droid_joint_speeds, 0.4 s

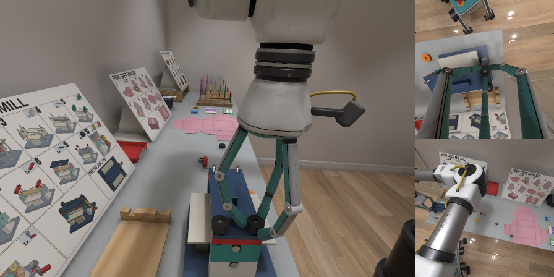R joints 85 33 -105 97 -97 73 -144, 472 -69 138, 0 0 -100, 87 49 0, 21, tips 0 -16 200, 16 9 200, -15 9 200. Torso joints 466. Base. Camera 633 127 364, -34 -86 -38, -93 35 5

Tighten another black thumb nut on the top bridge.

[-0.03, 0.01, 0.05, 0.00, -0.02, 0.03, 2.02, 0.91, 0.000, 0.041, -0.018, -0.050, -0.027, -0.024, 0.049, -0.030, -0.026, -0.001, 0.000, 0.000, 0.000]
